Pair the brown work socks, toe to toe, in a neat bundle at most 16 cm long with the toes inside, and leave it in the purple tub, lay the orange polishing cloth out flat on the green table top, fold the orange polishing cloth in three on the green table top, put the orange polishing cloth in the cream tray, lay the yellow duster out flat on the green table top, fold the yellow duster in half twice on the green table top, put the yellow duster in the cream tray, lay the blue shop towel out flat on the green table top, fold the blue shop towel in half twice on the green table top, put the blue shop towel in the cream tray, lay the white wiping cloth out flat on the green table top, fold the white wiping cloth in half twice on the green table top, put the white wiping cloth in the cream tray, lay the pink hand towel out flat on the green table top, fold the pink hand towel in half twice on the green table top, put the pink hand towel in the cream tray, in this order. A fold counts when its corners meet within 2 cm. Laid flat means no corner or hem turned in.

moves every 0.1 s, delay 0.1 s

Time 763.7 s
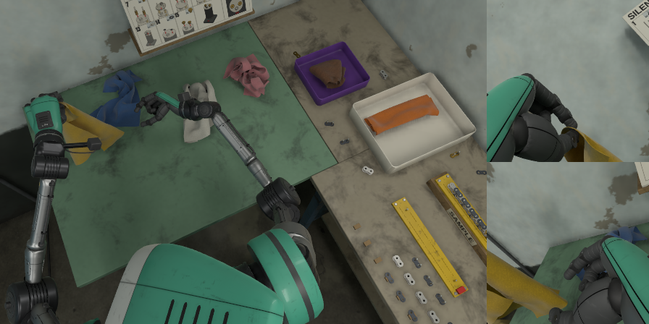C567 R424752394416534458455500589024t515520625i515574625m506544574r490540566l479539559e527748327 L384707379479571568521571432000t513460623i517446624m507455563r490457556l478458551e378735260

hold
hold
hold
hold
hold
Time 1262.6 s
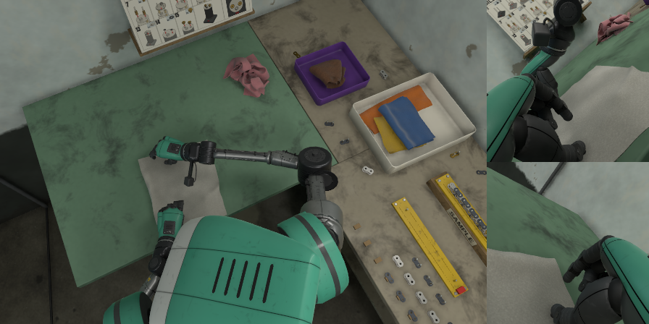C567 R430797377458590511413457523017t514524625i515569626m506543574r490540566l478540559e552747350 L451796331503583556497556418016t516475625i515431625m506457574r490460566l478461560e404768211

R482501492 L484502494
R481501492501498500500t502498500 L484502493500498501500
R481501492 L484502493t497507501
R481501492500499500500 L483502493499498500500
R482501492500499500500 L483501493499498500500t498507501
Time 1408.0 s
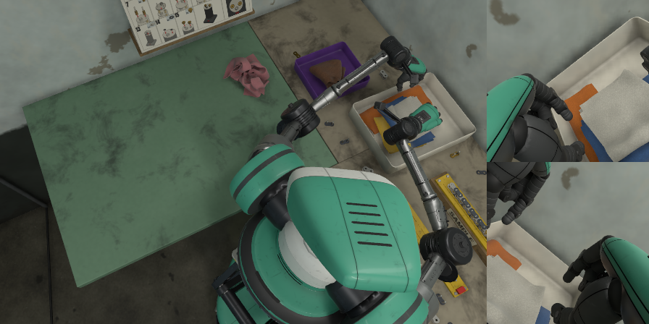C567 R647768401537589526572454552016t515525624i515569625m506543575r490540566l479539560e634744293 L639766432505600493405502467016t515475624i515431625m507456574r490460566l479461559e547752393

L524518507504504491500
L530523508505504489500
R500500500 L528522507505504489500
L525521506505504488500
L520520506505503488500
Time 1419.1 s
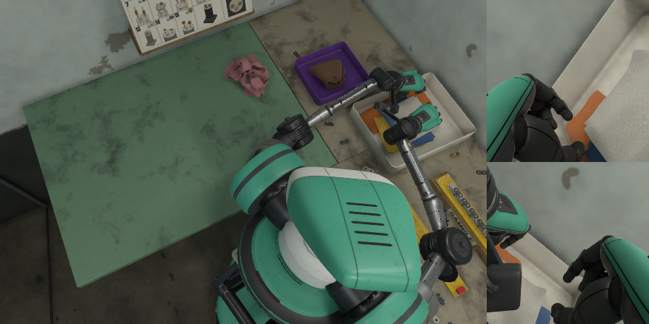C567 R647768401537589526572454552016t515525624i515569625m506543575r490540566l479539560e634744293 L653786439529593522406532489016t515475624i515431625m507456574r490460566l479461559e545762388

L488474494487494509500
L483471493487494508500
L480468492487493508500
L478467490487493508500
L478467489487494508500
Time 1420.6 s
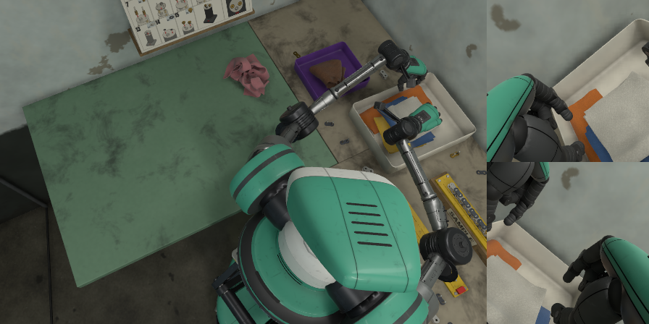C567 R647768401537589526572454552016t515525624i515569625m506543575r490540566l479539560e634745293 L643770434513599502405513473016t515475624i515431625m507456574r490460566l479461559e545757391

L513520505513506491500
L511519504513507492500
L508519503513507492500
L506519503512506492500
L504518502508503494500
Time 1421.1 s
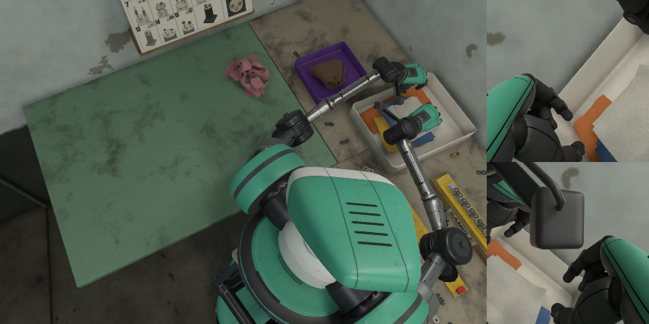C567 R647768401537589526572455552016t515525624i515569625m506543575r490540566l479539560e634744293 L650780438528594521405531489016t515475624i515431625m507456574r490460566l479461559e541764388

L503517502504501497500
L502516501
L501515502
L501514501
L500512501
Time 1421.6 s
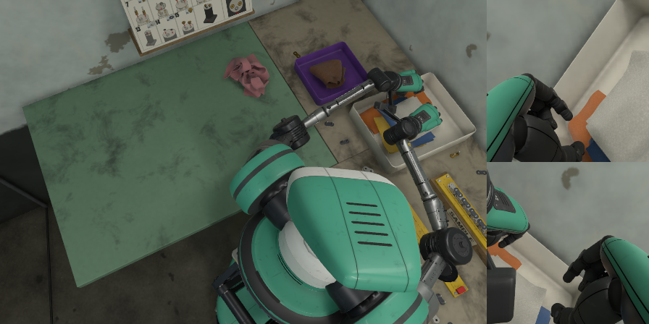C567 R647768401537589526572455552016t515525624i515569625m506543575r490540566l479539560e634744293 L651788439532591526407535492016t515475624i515431625m507456574r490460566l479461559e541766387

L500511500
L500509500
L500507500
L500506500
L500505500
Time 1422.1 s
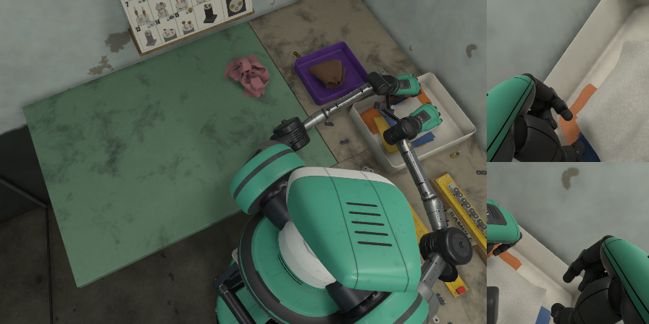C567 R647768401537589526572455552016t515525624i515569625m506543575r490540566l479539560e634744293 L651793439532591526407535492016t515475624i515431625m507456574r490460566l479461559e541767386

hold
L500501500
hold
L501500500
L502500500t501501500
L503500500
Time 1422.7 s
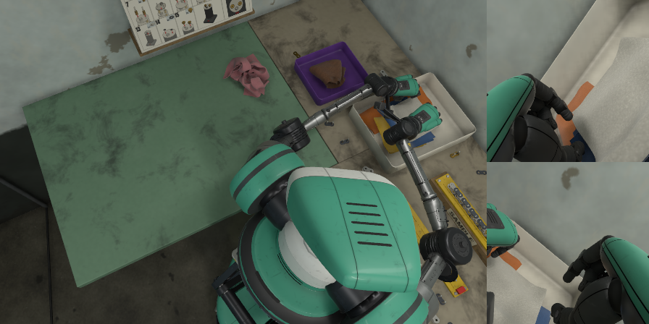C567 R647768401537589526572454552016t515525624i515569625m506543575r490540566l479539560e634744293 L652794439532591526407535492017t515475624i515431625m507456574r490460566l479461559e542767385

L504500501t501501501
L504500501
L503500501
hold
hold
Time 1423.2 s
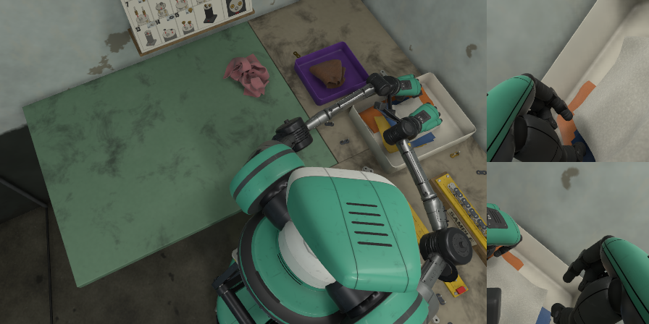C567 R647768401537589526572454552016t515525624i515569625m506543575r490540566l479539560e634744293 L653794440532591526407535492017t515476625i515431625m507456574r490460566l479461559e543766385

L500500500
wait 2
L500495500
L500489500t500500499
L500484500
L499482499499500501500
L497479499495498503500
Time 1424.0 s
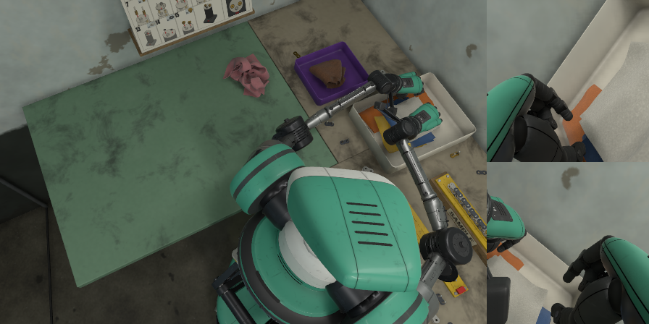C567 R647768401537589526572455552016t515525624i515569625m506543575r490540566l479539560e634745293 L653789439531592525406534492017t515476624i515431625m507456574r490460566l479461559e543765386

L495477498490495506500
L492475497488494508500
L489474495487494509500
L485471493487494508500
L482469491487493508500
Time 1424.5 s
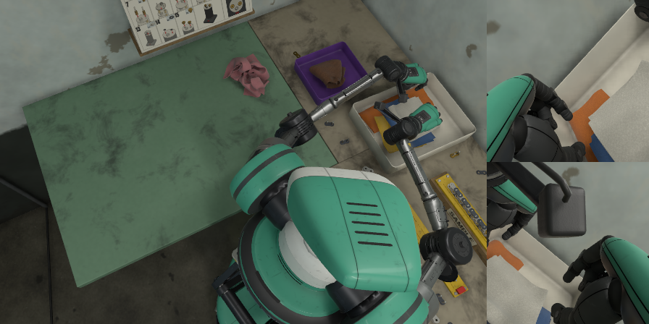C567 R647768401537589526572454552016t515525624i515569625m506543575r490540566l479539560e634744293 L648777437518598509405520478017t515476624i515431625m507456574r490460566l479461559e546759390

L478467490487493509500
L477468490488494508500
L484478493492497505500
L494491497496499503500
hold
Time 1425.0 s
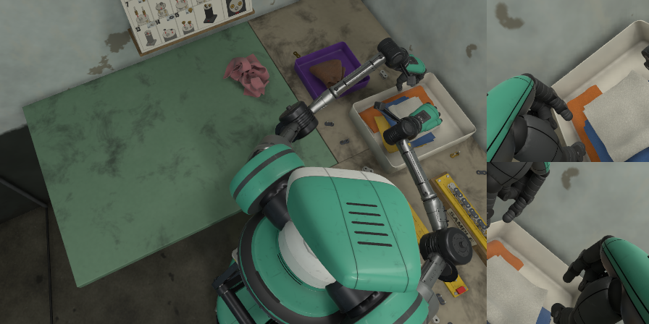C567 R647768401537589526572454552016t515525624i515569625m506543575r490540566l479539560e634744293 L639765433508599494406506468017t515476624i515431625m507456574r490460566l479461559e546754393

hold
hold
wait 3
L500501499
hold
L500500500
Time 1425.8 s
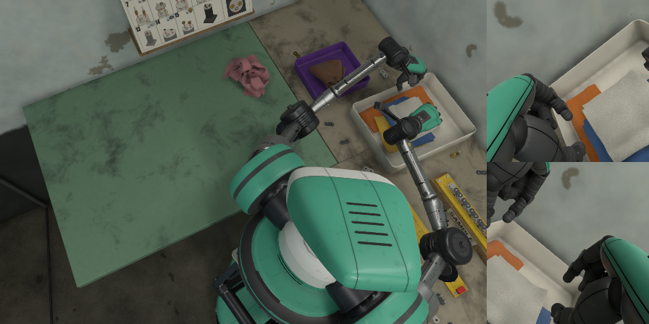C567 R647768401537589526572455552016t515525624i515569625m506543575r490540566l479539560e634744293 L640766433508600494405505468017t515476624i515431625m507456574r490460566l479461559e546754393

hold
hold
B500500502
B500500509
B499500520
B498500533
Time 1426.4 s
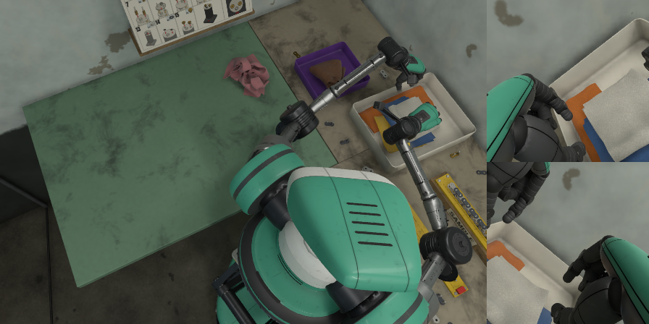C567 R645768403537589527572455553016t515525624i515569625m506543575r490540566l479539560e633744296 L638766434508600494406505466017t515476624i515431625m507456574r490460566l479461559e543754393

B497500544
B497501553
B497501562
B496500570
B495500577
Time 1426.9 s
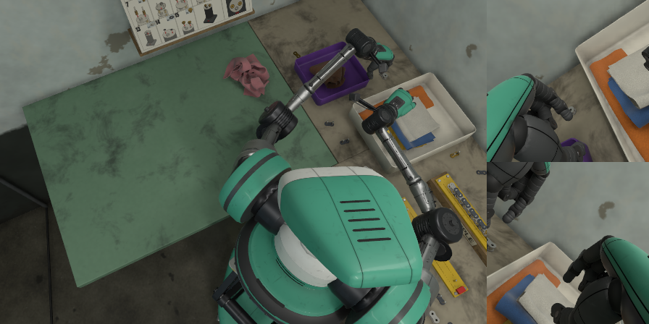C567 R621768419531589533561455565016t515525624i515569625m506543575r490540566l479539560e628744313 L608766449509600495413505450017t515476624i515431625m507456574r490460566l479461559e521754391

B495500581
B496500584
B495500586
B495501586
B495501584
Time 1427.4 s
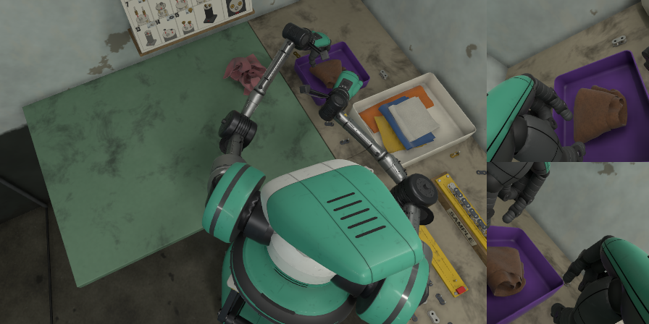C567 R578768436521589540540455579016t515525624i515569625m506543575r490540566l479539560e614744336 L556766460510600498431505428017t515476624i515431625m507456574r490460566l479461559e489754379

B496500581
B496500576
B496500569
B497501561
B497500552
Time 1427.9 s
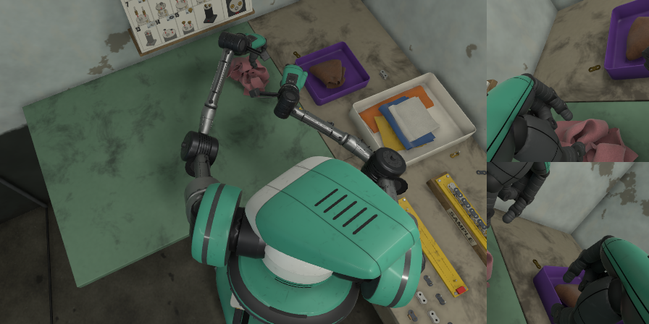C567 R534768439510589544518455587016t515525624i515569625m506543575r490540566l479539560e596744352 L508766457510600501452505412017t515476624i515431625m507456574r490460566l479461559e464754363

B498500542
B498500531
B499501520
hold
hold
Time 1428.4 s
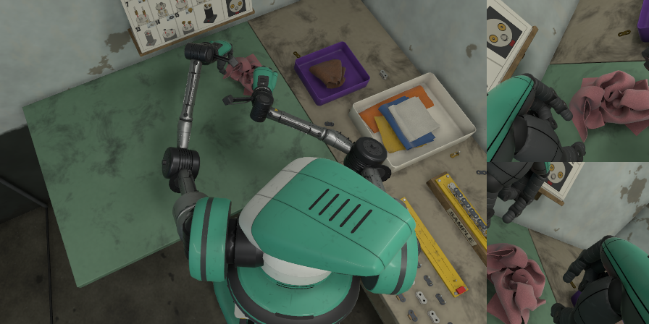C567 R515768437504589545508454589016t515525624i515569625m506543575r490540566l479539560e589744357 L486766452510600502463505407017t515476624i515431625m507456574r490460566l479461559e456754354

hold
R501500500500499500500 L501501500501500500500t500501500i500499500
R501504500500493500500 L500506500505502499500t500500501
R502508500500487500500 L500512501510504497500
R504510500501484500500 L500517501512505497500
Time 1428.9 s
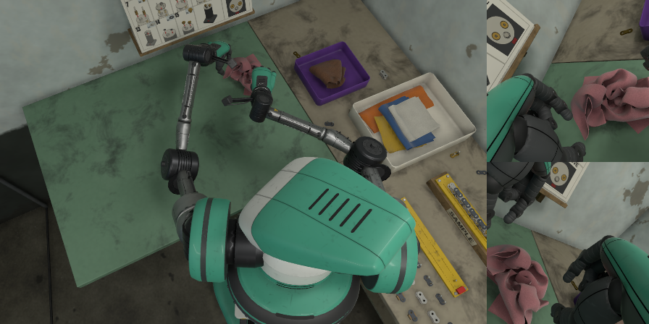C567 R515769437502589545502455589016t515525624i515569625m506543575r490540566l479539560e593746356 L486767452511599506462510408018t515477624i515430625m507456574r490460566l479461559e455757352

R504509500501483501500 L501518501513505497500t500501499i500499500
R503510499501483501500 L501518502513505497500t500501499
R503511499501483501500 L501518502513506496500t500501500
R503511499501483500500 L501519502513506496500
R503511500500484500500e520497496 L502520502513505496500t500501500i500499500
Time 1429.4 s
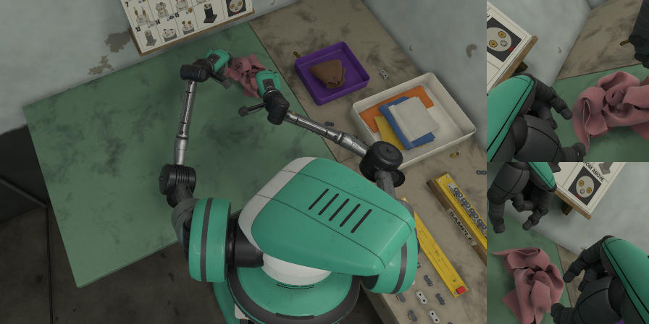C567 R516774437488588545477453585016t515525624i515569625m506543575r490540566l479539560e605748354 L487776454518595526454532417020t515477624i515429625m507456574r490460566l479461559e453767344

R503511500501486501500 L503521503512505495500
R503511500502489502500 L502522504510505494500t500501500
R503512498503491502500 L502522505509505494500
R503511498503492502500 L503523505509505494500
R503512497503492502500 L504523505509504494500i499499500
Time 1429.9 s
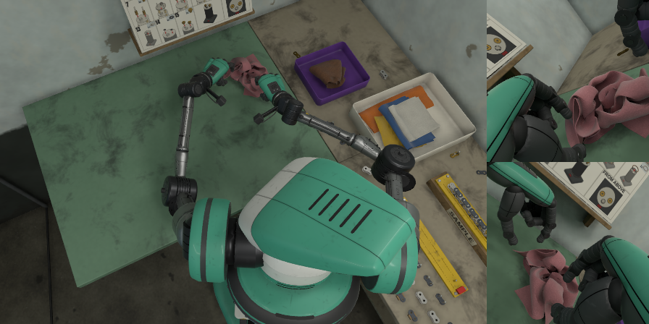C567 R517780437477587545461450577016t515525624i515569625m506543575r490540566l479539560e611749352 L489786457529586542451550429021t515479624i516428625m507456574r490460566l479461559e456773339

R503511498503493501500 L503522505508504494500
R501508498502495501500 L502513504506503496500
hold
L500500500
hold
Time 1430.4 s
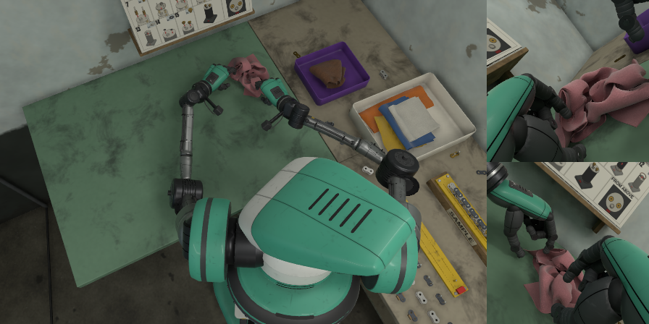C567 R518784436472585545455447572016t515525624i515569625m506543575r490540566l479539560e613751350 L490793459537580548451560437022t515479624i515428625m507456574r490460566l479461559e459774339

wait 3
L499500499
R499499499
hold
L500499500
hold
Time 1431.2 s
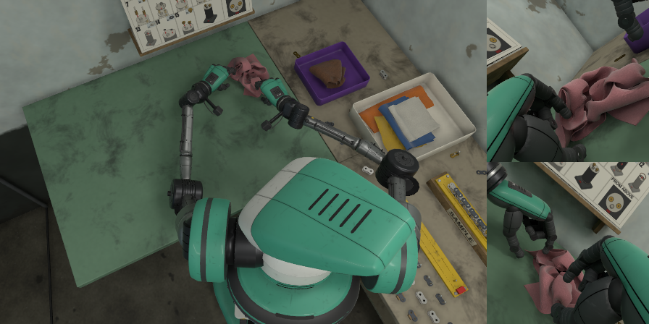C567 R518784436472585545455447572016t515525624i515569625m506543575r490540566l479539560e613751350 L490793458536580548451560437022t515479624i515428625m507456574r490460566l479461559e459774338

hold
R495501506500498500500t501502500i500499500 L496493500499500500500t500497500i500502500
R489503512500496500500t501506499i501495499m500500498r500500498l500500498 L493487501t501493499i501506499m500500498r500500498l500499499
R485504516500495500500t500501500i499500500m500500499r501500500l500501500 L492486504499500501500t500499500i500501500m499500500r500500501l500500501
R484506516500495500500t500504499i500497499m500500499r500500499l500500499 L493491506t500495499i501504499m500500499r500500499l500500499
R483508516500494500500t499499501i499501501m500500501r500500501l500500501 L495495511t500501501i500500501m500500501r500500501l500500501
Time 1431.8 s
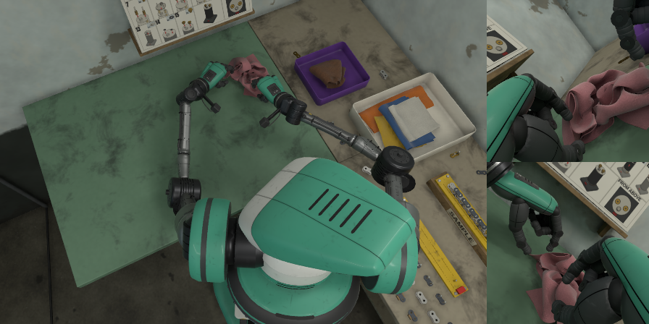C567 R513785441470585544451447569012t515528624i515567625m506543573r490540565l479539559e607748353 L488789459536581547451559436016t515475624i515431625m506457573r490460566l479461559e457772340

R482510516500493500500t500501500i500499500 L497498515t500498500i500501500
R483511515500492500500t500505499i500495499m500500499r500501499l500500499 L499500517t499501501i499499501
R486511514500493500500t501500500i499500500m500501500r500501500l500500501 L500501515t500497500i500502500
R491510511t500503500i500497500l500500499 L502504510t500493499i500507499m500500498r500500498l500500498
R496510507t500498501i500501501m500500501r500500501l500500501 L504507505t500499500i500502500m500500501r499500500l501500500
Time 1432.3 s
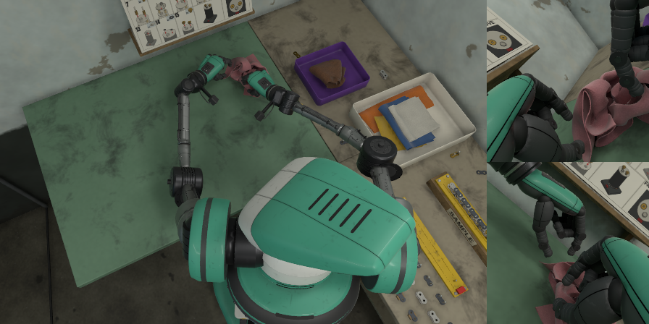C567 R505791448465585539443447563009t515531624i515565625m506544573r490541565l479539559e594741358 L487789467536581547451559436013t515472625i515432625m506457574r490460566l479461560e460766347

R498510503t500501500i501499500 L504510502t500502500m500500501r500500501
R499509502t500498500i500500501 L504510502r500500501l500500501
R499508501 L502509501
R500507501 L501507500
R501506500i500500499 L501507499
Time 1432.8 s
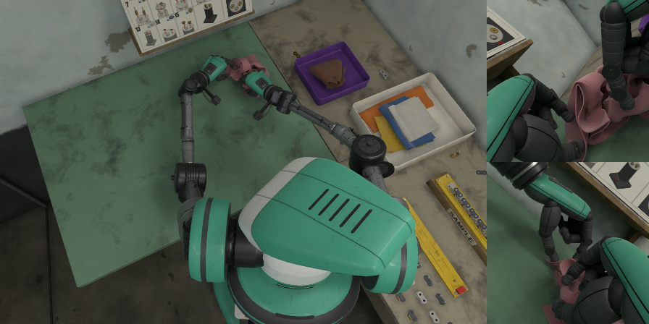C567 R504795450465585539443447563010t515529624i515565626m506543574r490541566l479539560e590743357 L488794468536581547451559436013t515473624i515433626m506457574r490460566l479461560e463766348

R500504500 L502506498
R500503500 L502504498
R500502500 L501503498
R500502500t500502500i500498500
Rt500506499i500494499m500500498r500500498l500500498
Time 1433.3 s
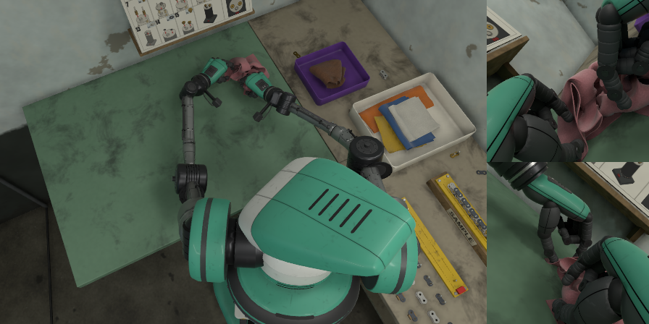C567 R504797450465585539443447563009t515530624i516564625m506543574r490541566l479539560e589744357 L489796467536581547451559436012t515472624i515433626m506457574r490460566l479461560e463767348

Rt500509498i501490497m500500497r500500497l501500497 L501501500
Rm500500497r500500497
Rt500502500i500498500m500500497r500500497l501501497
Rt500498501i499503502m500500497r500500497 Lt500502501
Rt500496502i499504502m500500497r500500497l500500498 Lt500503501
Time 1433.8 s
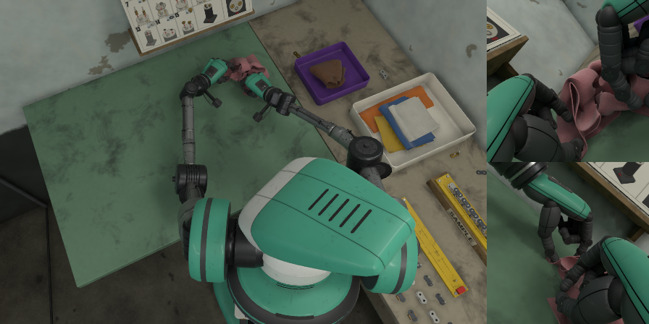C567 R504798450465585539443447563000t515538622i516556623m507543570r490541562l479540556e589744357 L489796467536581547451559436011t515471624i515433626m506457574r490460566l479461560e463767348

Rr500501498l500500499
Rt499495501i499505501m500500506r500500505l500499505
Rt499494501i499506501
Rt500495500 Lt501504501
Rt500495500
